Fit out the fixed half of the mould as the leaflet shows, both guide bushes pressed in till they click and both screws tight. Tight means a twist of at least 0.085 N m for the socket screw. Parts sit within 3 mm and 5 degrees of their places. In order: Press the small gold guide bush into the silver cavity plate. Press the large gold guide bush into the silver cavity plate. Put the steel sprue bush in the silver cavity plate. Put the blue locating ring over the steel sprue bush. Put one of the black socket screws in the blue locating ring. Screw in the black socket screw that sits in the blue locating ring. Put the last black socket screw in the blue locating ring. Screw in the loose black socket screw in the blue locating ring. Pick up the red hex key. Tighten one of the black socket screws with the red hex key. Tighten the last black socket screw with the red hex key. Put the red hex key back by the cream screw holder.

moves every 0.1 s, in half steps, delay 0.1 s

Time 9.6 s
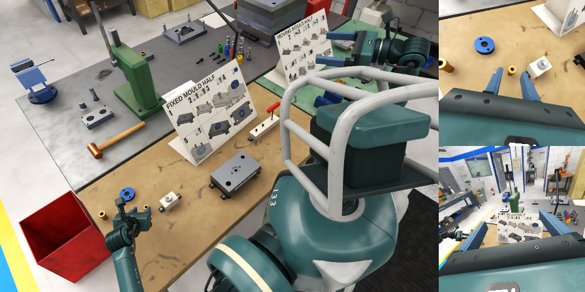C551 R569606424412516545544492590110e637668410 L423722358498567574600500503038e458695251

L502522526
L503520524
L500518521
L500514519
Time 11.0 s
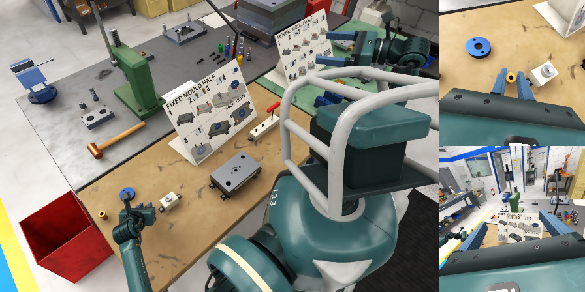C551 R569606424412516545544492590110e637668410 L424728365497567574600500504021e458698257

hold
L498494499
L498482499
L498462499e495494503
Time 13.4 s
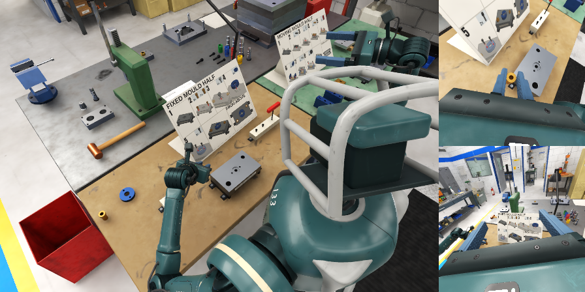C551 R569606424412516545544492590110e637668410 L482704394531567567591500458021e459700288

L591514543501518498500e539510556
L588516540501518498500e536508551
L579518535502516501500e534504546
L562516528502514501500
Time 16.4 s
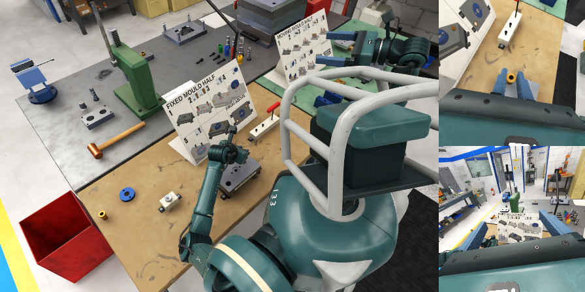C551 R569606423412516545544492590110e637668410 L518714418543567561581501442021e477701315

hold
L501498498
L503492499500500500500
L502494501
L502502501
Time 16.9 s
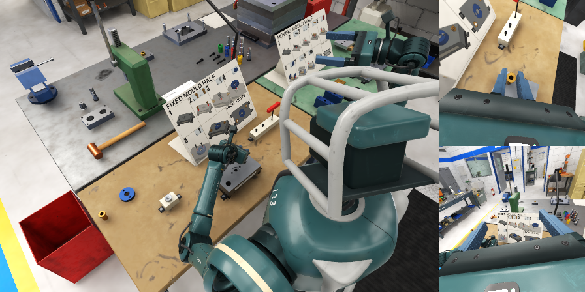C551 R569606424412516545544492590110e637668410 L518714418543567561581500442021e477701315

L500508500
L500508500
L500506500
hold
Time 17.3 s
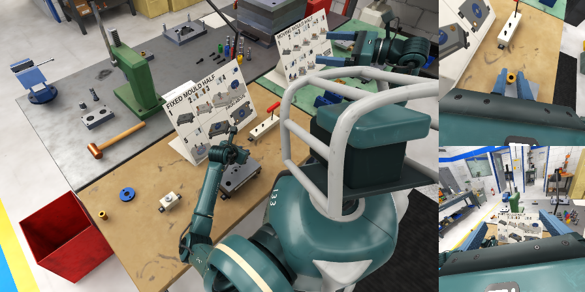C551 R569606424412516545544492590110e637668410 L518715418543566561581501442021e477701315

hold
L500518500e510508495
L500530500
L500532500
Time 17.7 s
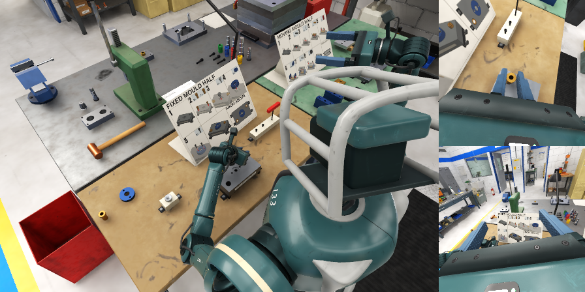C551 R569606424412516545544492590110e637668410 L518718418543567561581500442021e478702314

L500524500
L500518500
L500516500
hold
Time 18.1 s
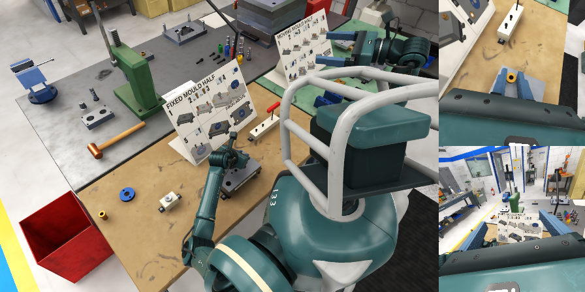C551 R569606423412516545544492590110e637668410 L518722418543566561581501442021e479703313

hold
L502500501
L503492499
L503490499
hold
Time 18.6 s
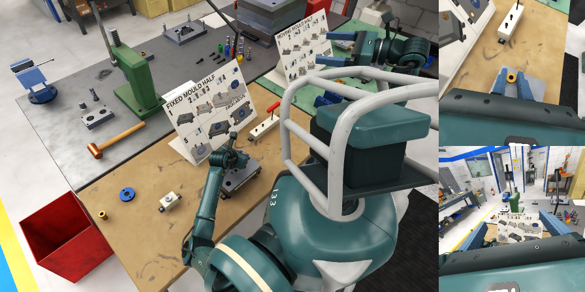C551 R569606424412516545544492590110e637668410 L518722418543567561581501442021e479703313

hold
L502492501501502498521
hold
hold
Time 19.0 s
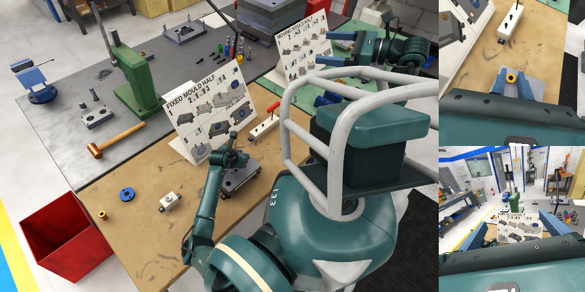C551 R569606423412516545544492590110e637668410 L518721418544567560581500441032e478702314

L497496497
L492478491
L482460484500498500500
L460454475500492500500
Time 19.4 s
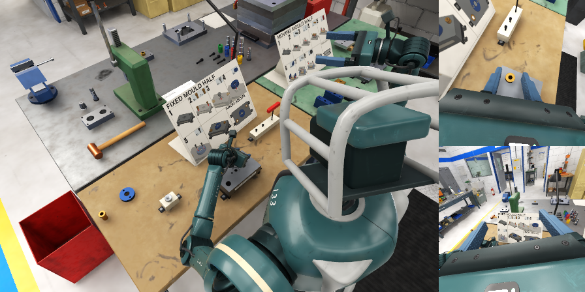C551 R569606424412516545544492590110e637668410 L516716416543567561581500442042e476702313

L439458468500484500500
L420462462502480501500e466504456
L409466457502478501500e466504449
L401474454500476500500e463502444
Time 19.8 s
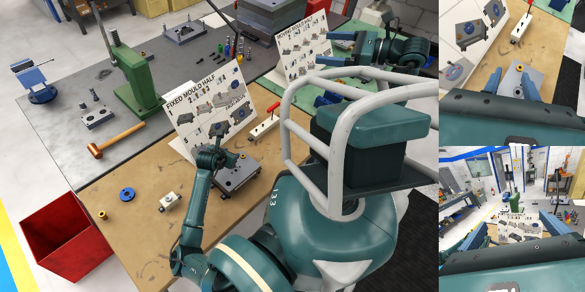C551 R569606424412516544544492590110e637668410 L503708409536566566588501452042e471702307

L397484453500476500500e464502441
L397492453500476500500
L398498451501476498500
L398500451501476498500
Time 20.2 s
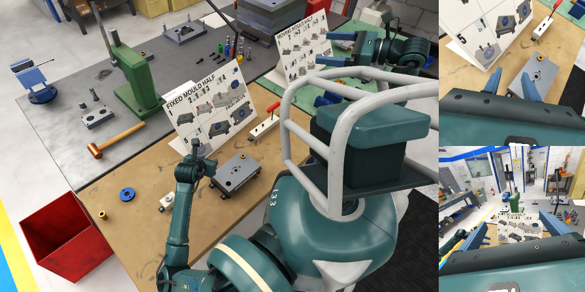C551 R569606424412516544544492590110e637668410 L481705399523566572595501468042e463703294

L398502451500476500500
L398500451500476500500
L396500451500476500500e484490443
L396502451500478500500e488490446
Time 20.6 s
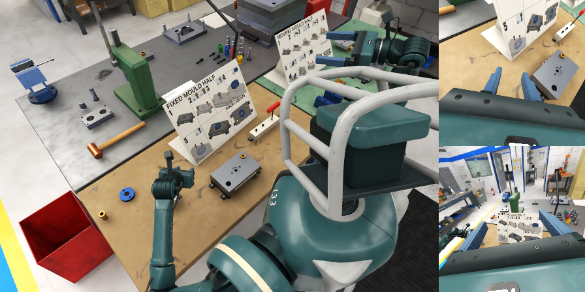C551 R569606424412516544544492590110e637668410 L459705388511565575599500486042e458701280

L396502451500476500500
L396500451500476500500
L396500451500476500500
L396502451502476501500
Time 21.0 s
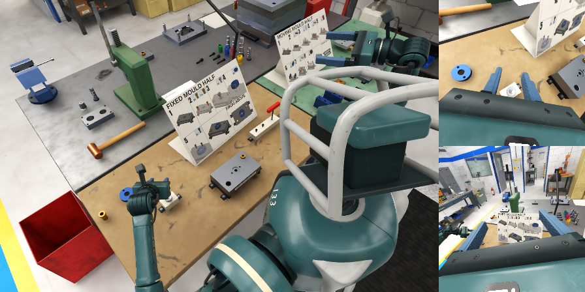C551 R569606424412516544544492590110e637668410 L434705375496565576600500505042e454697266

L396506451502476501500
L399514449500476500500
L399522449500474500500e501494475
L400530452500474500500
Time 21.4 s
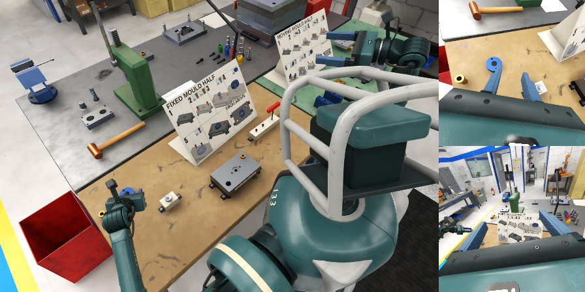C551 R569606424412516545544492590110e637668410 L412708364482564574597500523042e453694258

L404540453499474502500
L411548455499476502500
L421550458500478500500
L437544468500482500500
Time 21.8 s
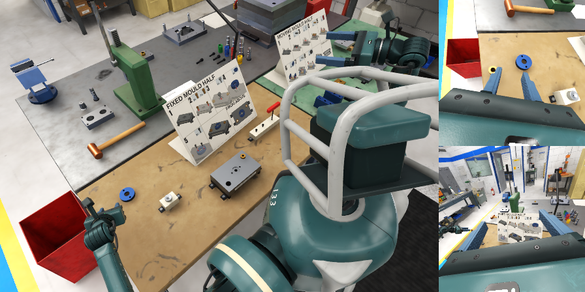C551 R569606424412516545544492590110e637668410 L395716355471565571592500538042e454694256

L457532478500486500500
L478518489
hold
L500500500
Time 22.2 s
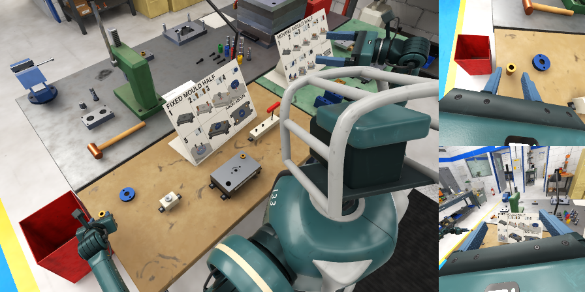C551 R569606424412516545544492590110e637668410 L387722350465564568589500545042e455695256

hold
L499500502
L494506513
L488514526501500503500
L487520527
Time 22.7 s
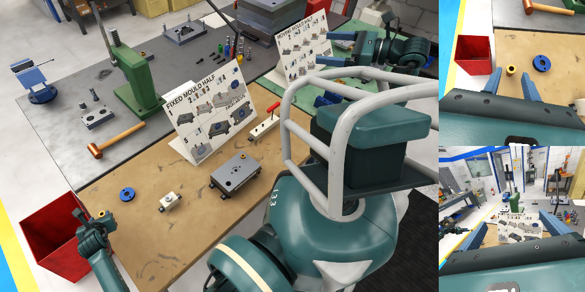C551 R569606423412516545544492590110e637668410 L385723353465564568589500545042e454695259

L488520526
L490518520
L492516518
L494510511
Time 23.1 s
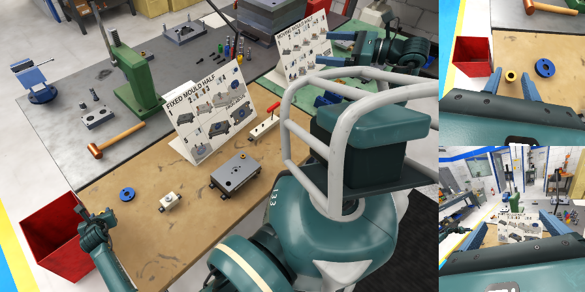C551 R569606424412516545544492590110e637668410 L383727357465564568589500545042e454696264

hold
hold
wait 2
L500500500500500500473
hold
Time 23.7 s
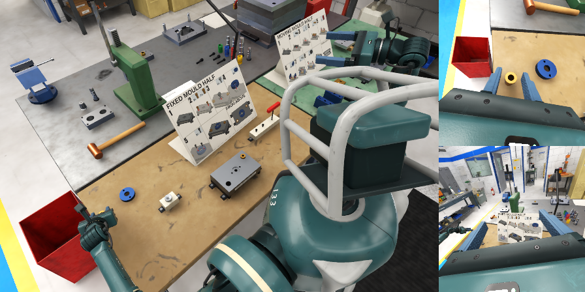C551 R569606424412516545544492590110e637668410 L383728358465564569589500545042e454696266

hold
hold
hold
hold
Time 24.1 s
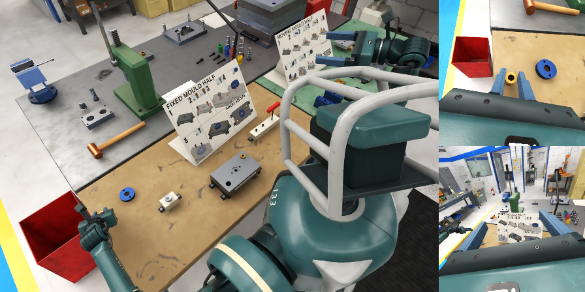C551 R569606424412516545544492590110e637668410 L383727358465564569589501545025e453696266

L500498500
L500488500
L498474499
L498454499
L500442500
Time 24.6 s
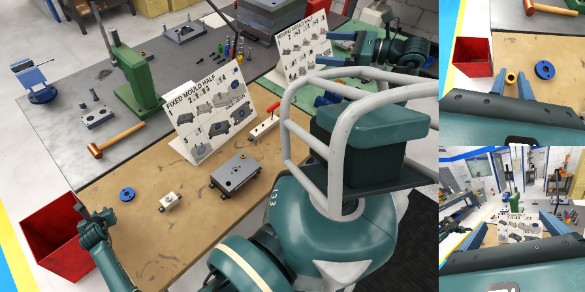C551 R569606424412516545544492590110e637668410 L383724358465564568589500545025e452695265

L500458500
hold
hold
hold
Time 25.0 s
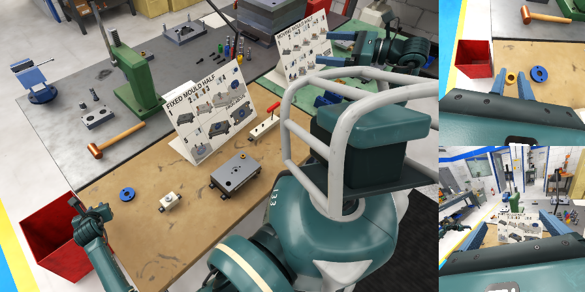C551 R569606424412516545544492590110e637668410 L383717358465564569589501545025e451693264

L530494505500506500500e508508496
L562486511500514500500e512510487
L587480517500520500500
L598476520500524500500
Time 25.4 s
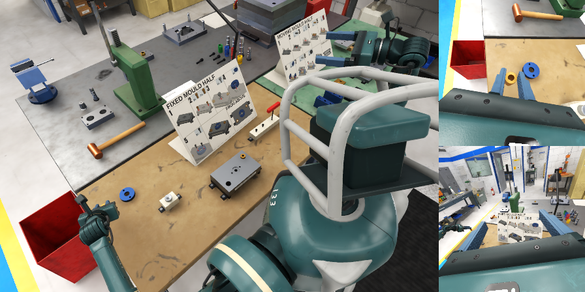C551 R569606424412516545544492590110e637668410 L394714361471564571593501538025e453695262

L606478523501526498500
L609482522501528498500
L610486522500528500500
L610488522500528500500
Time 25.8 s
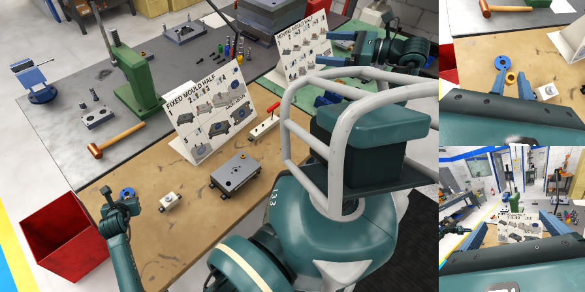C551 R569606424412516545544492590110e637668410 L414711365483564575598500521025e455696259

L611492520500526500500
L611496520500526500500
L609498522501526498500e515516513
L609500520501528498500e515518517
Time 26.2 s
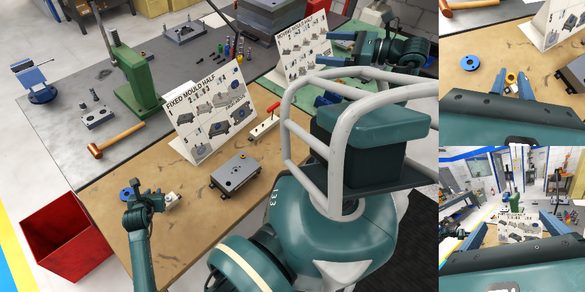C551 R569606424412516545544492590110e637668410 L438709370498564577600501502025e457697258

L611502520500528500500
L611502520500526500500
L609502520500526500500
L609502520500526500500
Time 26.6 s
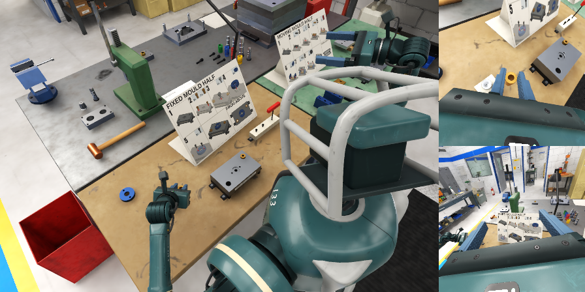C551 R569606424412516545544492590110e637668410 L461710375513564576598501482025e460701262

L610500518501526498500
L608500517501526498500
L604502516500526500500
L596502515500524500500
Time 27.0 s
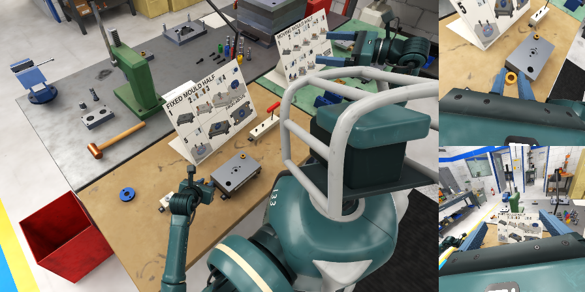C551 R569606424412516545544492590110e637668410 L485710379528564572593500464025e464705270

L576500513500518500500
L554500509500512500500
L528500505500508500500
hold
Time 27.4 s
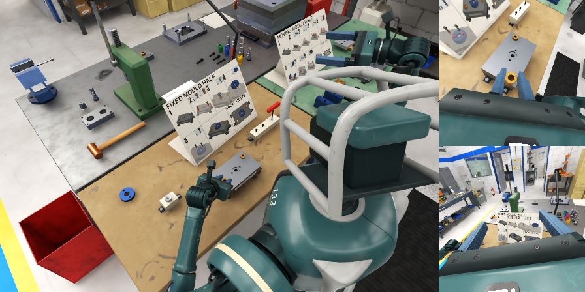C551 R569606424412516545544492590110e637668410 L499711382536564568588501453025e467707277

hold
hold
L505504510
L510506520
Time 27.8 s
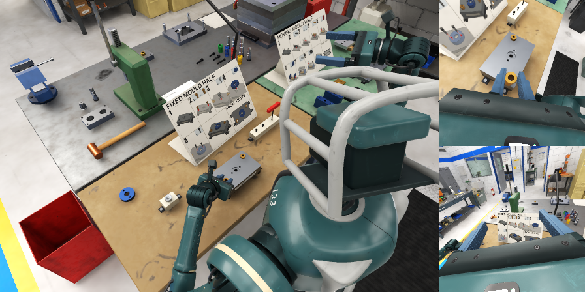C551 R569606423412516545544492590110e637668410 L500711383537564567588501452025e467707279

L512506523
L509506518
L505510510
L501512504
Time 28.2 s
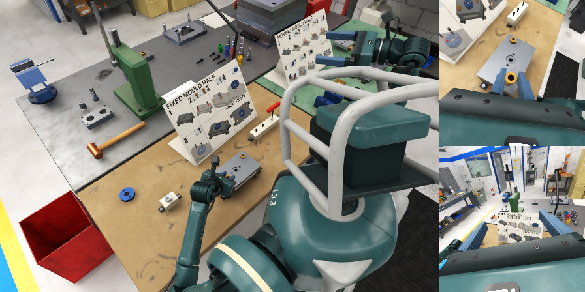C551 R569606424412516545544492590110e637668410 L502713387536564568588501452025e469708282

L500514500e511506493
L500514500
hold
L500502500
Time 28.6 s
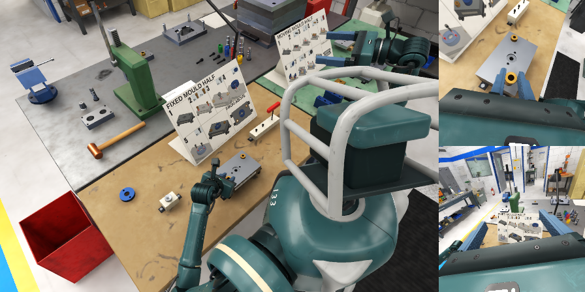C551 R569606424412516545544492590110e637668410 L502715387537564567588501452025e470709281

hold
hold
L500516500
L500532500
L500532500
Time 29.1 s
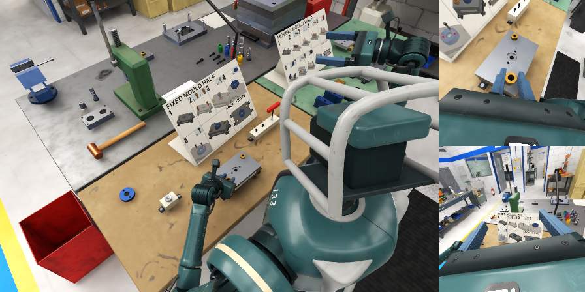C551 R569606424412516545544492590110e637668410 L502719387537564567588500452025e471709280

L500524500
L500518500
L500516500
L500516500
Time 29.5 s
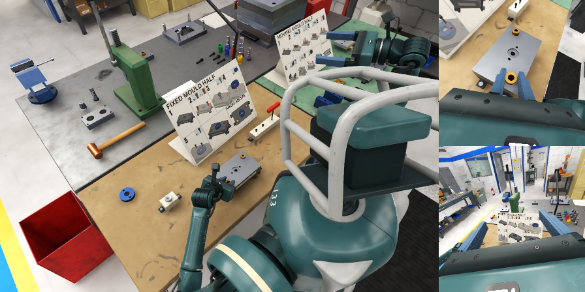C551 R569606423412516545544492590110e637668410 L502721386537563568588501452025e472710278

L500514500
L500506500
L500496500
hold
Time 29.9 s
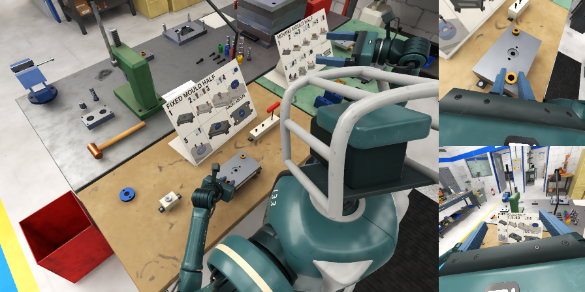C551 R569606423412516545544492590110e637668410 L502721386536564568588501452025e472710278

L500494500
hold
hold
L500496500501500498519
L500498500
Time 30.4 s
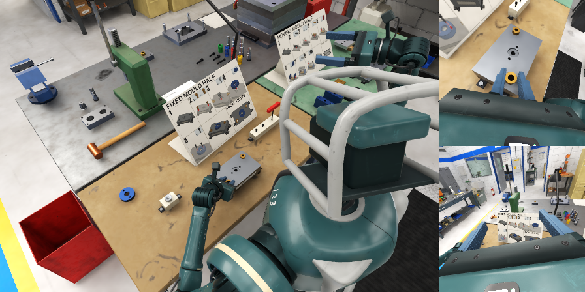C551 R569606424412516545544492590110e637668410 L502721387536565567588501452025e471710279

hold
L499498497
L492482491
L481466486500498500500
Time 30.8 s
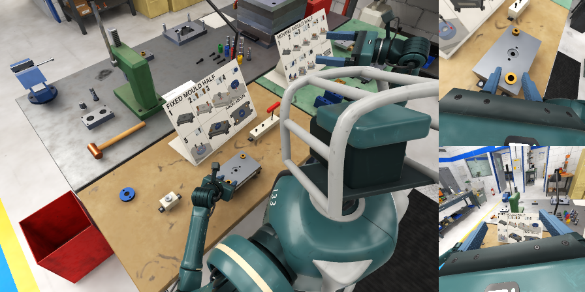C551 R569606424412516545544492590110e637668410 L502720386537564568588500452044e471709279

L459472479500490500500
L437486474497482501500
L415500471496476501500
L403506469497472501500
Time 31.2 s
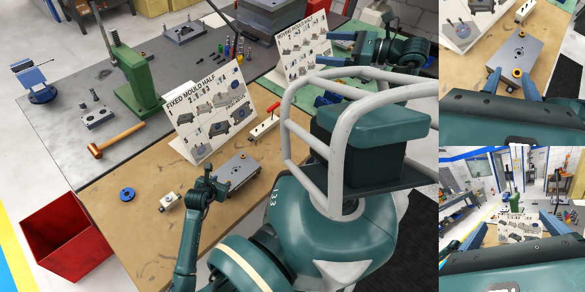C551 R569606424412516545544492590110e637668410 L491715381530565570592500461044e466707272

L397510468498470499500
L397510468498470499500e492488451
L396510470496472501500e494488458
L399512468496472501500e493484462
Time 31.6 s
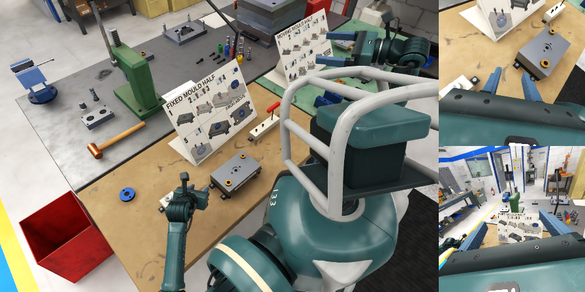C551 R569606423412516545544492590110e637668410 L472717375516566574598499479044e464704263

L403510469497472501500
L410510472497474501500
L427506477497478501500
L450504484497486501500
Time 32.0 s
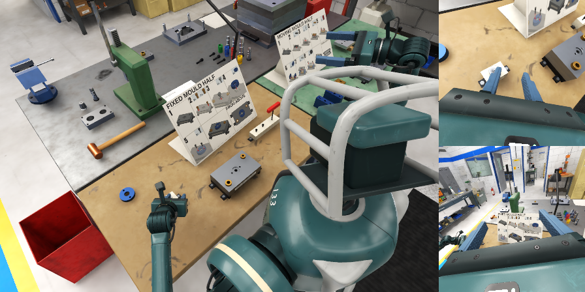C551 R569606423412516545544492590110e637668410 L451719368501567574600499499044e463701256

L473502492499492502500
hold
hold
hold
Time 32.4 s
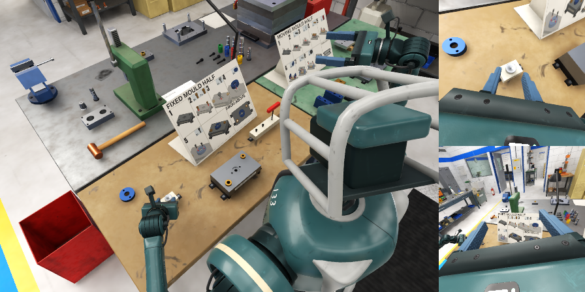C551 R569606424412516545544492590110e637668410 L444719365495568573600500506044e462700254

L500512513
L500524525
L499526529501500498500
L498522527
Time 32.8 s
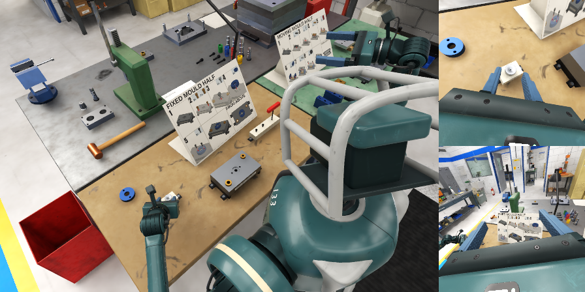C551 R569606424412516545544492590110e637668410 L444722369496568573600500506044e463702258

L499520523
L500518521
hold
hold
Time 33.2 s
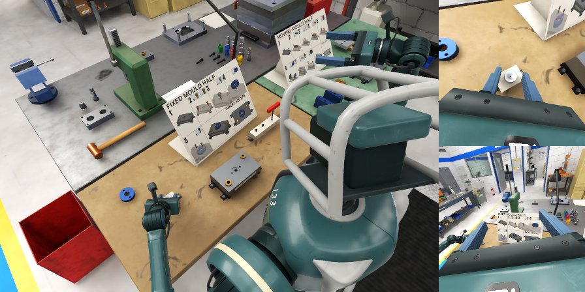C551 R569606424412516545544492590110e637668410 L444726373496568573600499506044e464703261

L498500499
hold
L500500500500500500474
hold
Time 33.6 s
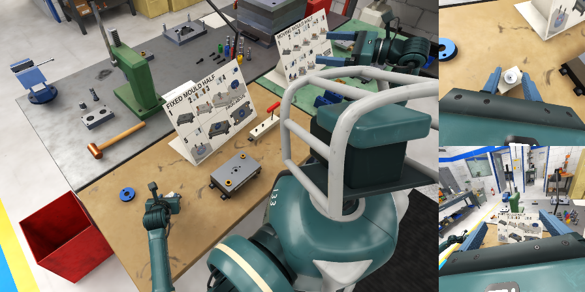C551 R569606424412516545544492590110e637668410 L444727374496568573600500506044e464704262

L500500500
hold
hold
hold
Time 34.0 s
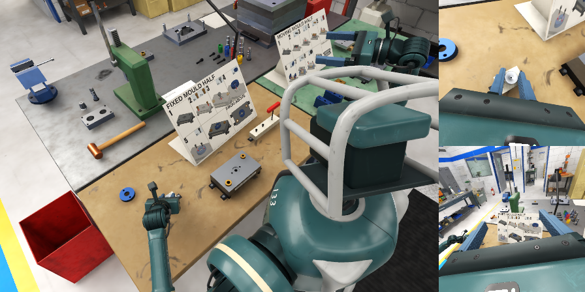C551 R569606424412516545544492590110e637668410 L444727374496568573600500506027e464704262

L500498500
L500486500
L498470499
L498446499
L500436500
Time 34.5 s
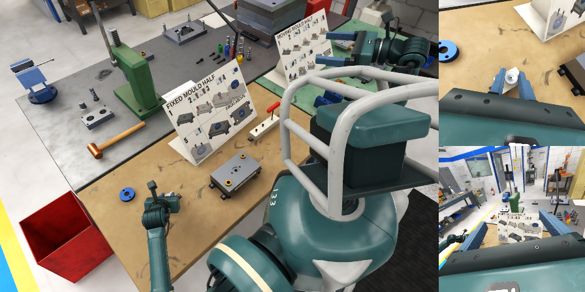C551 R569606424412516545544492590110e637668410 L444722374496568573600499506027e462702262

L500454500
hold
hold
hold
